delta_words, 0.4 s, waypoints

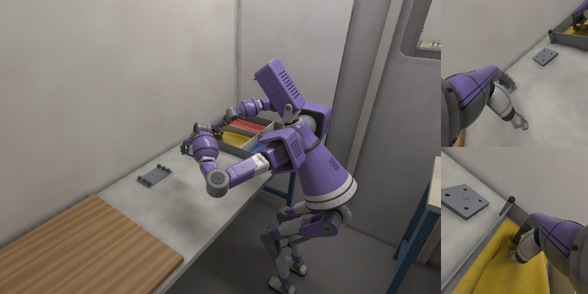R -41 914 1615, -1 100 1, -83 -2 56, 10, tips 15 29 124, 16 65 125, 6 44 74, -10 40 66. L -163 786 1205, 0 100 0, 71 0 -71, 89, tips 15 5 124, 21 -99 126, 3 -99 125, -13 -100 122. Base. Camera 1760, -1 52 85, 100 2 0

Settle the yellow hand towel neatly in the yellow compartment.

R right 3 down 1 near 2 tipaway 0 close 5t499504500i500495501m500500501r500500501 L right 0 cw 1 close 1t500499500i500501500m500501500r500500500 B500500500
